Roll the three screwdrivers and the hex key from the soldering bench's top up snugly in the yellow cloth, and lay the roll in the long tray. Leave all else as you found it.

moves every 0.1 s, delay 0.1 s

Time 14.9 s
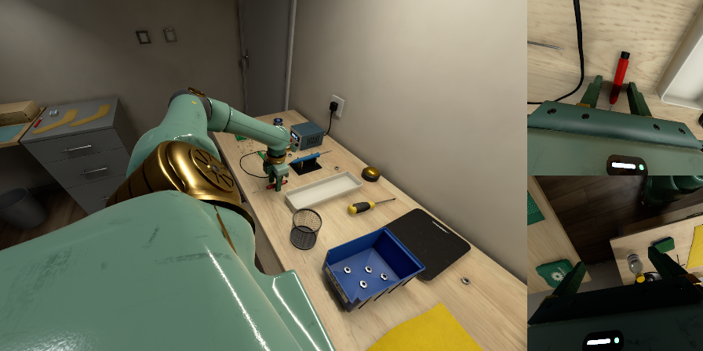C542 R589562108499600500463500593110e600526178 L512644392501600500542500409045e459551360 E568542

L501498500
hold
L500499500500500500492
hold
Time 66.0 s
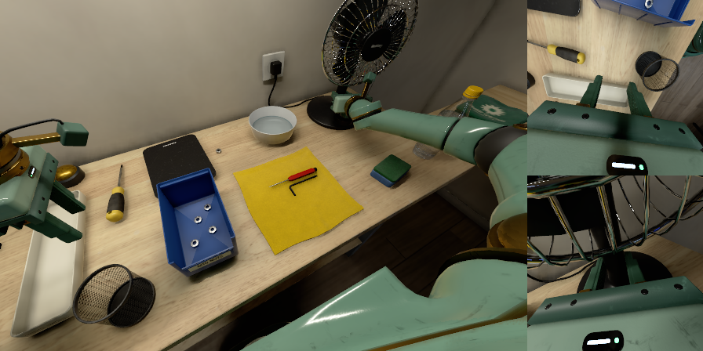C550 R570595424492521597600501508033e607560309 L424578287500600500542500409045e377546237 E475550

R508496492501493499500
R509496492501493499500
R509495492502494500500
R508495493502495500500
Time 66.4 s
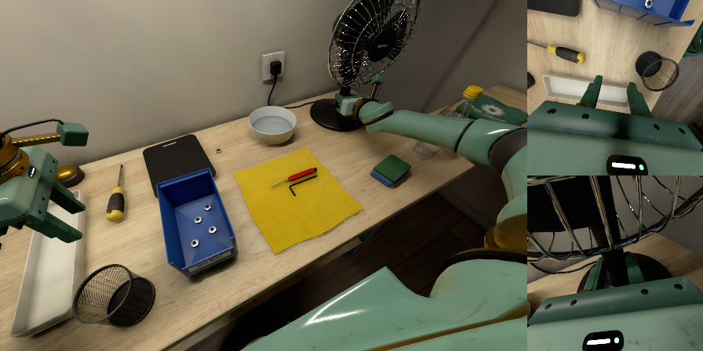C550 R573596421482522596598500519033e611559305 L424578287500600500542500409045e377546237 E475550

R508496494501494500500
R507496494501494500500
R506496494501496500500
R504497495501497500500
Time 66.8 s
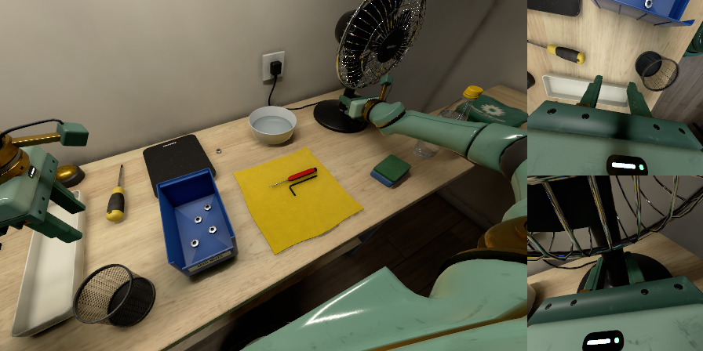C550 R576596420473521594596501528033e613560302 L424578287500600500542500409045e377546237 E475550

R504497495501497500500
R504498496501498500500
R504499496501499500500
R504500497
